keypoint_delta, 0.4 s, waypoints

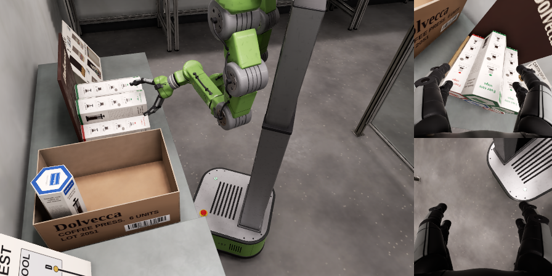R 191 1191 1338, 40 92 -1, -73 31 -61, 126, tips 18 -74 147, 18 74 147, -18 74 147, -18 -74 147. L -238 858 1059, -85 53 -5, -44 -64 63, 120, tips 19 68 147, 18 -68 147, -18 -68 147, -18 69 147. Base. Camera 1821, 3 72 70, 100 -5 0

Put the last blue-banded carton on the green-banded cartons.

R500500500i500500500m500500500r500500500 L407434385534595498565516475t500500500i500500500m500500500r500500500 B500500500
